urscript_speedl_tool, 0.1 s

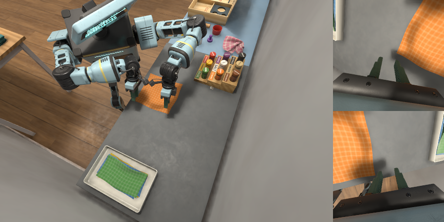R -217 801 496, -9 94 -33, -26 -34 -90, 33. L -31 800 445, -9 94 -33, 25 35 90, 33. Base. Camera 927, -4 89 45, 100 4 0

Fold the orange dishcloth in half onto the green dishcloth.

speedl(in_tool([0.000, 0.000, 0.000, 0.00, 0.00, 0.00]), a=5) # right
rq_move(178) # right
speedl(in_tool([0.000, 0.000, 0.000, 0.00, 0.00, 0.00]), a=5) # left
rq_move(178) # left
set_base([-0.190, 0.071, 0.11])
